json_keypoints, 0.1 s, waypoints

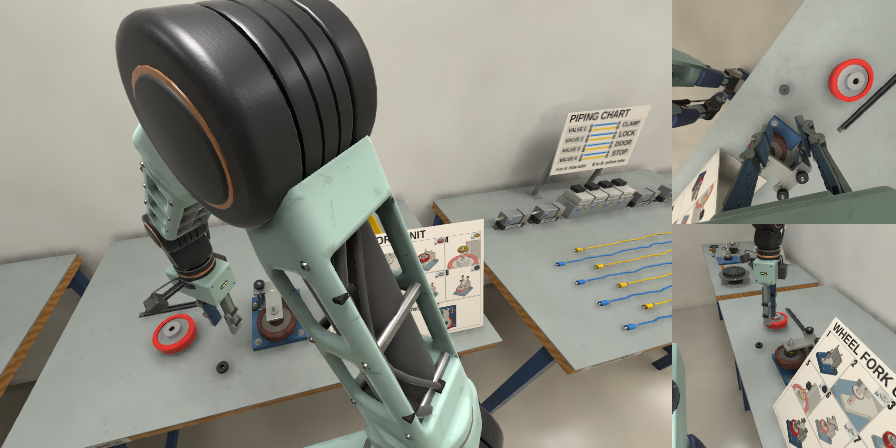R 365 282 158, 0 0 -100, 56 83 0, 42. Base. Camera 2 116 715, 73 -17 -66, -23 -97 0
{"arm": {"points": [364.8, 281.5, 278.1, 347.6, 256.6, 157.9, 382.5, 307.6, 158.2]}, "base": [0.0, 0.0, 0.000]}

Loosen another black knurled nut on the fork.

{"arm": {"points": [404.2, 231.5, 308.1, 373.9, 228.3, 188.0, 435.3, 235.2, 188.2]}, "base": [-0.7, 0.8, -0.001]}
